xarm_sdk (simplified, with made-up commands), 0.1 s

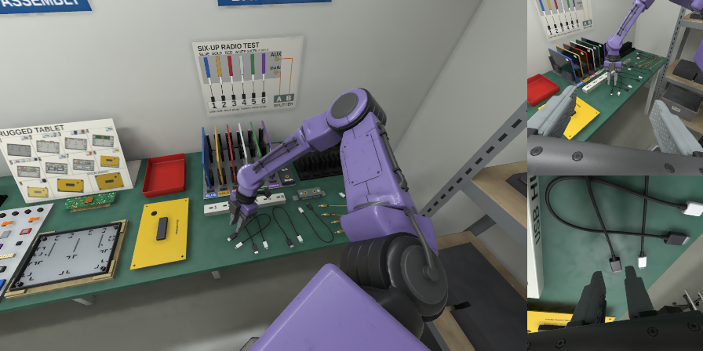R 461 -246 859, 0 38 -93, -100 1 0, 27. L 383 217 1187, 13 -95 -29, -98 -8 -18, 94. Base. Head -42 47. Camera 109 -54 1534, 51 -46 -73, -67 -74 0
right.set_servo_cartesian([461.2, -246.0, 859.3, 179.9, 22.1, -90.7])
right.set_gripper_position(245)
left.set_servo_cartesian([382.7, 216.6, 1187.1, -149.0, -69.9, -115.0])
left.set_gripper_position(850)
base.move(0.0, 0.0, 0.0)
head.move(-42.3, 46.9)

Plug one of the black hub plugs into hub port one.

right.set_servo_cartesian([461.5, -235.3, 833.2, 180.2, 21.8, -90.2])
left.set_servo_cartesian([383.1, 216.8, 1186.9, -149.1, -69.9, -114.9])
base.move(-0.2, 0.0, 0.0)
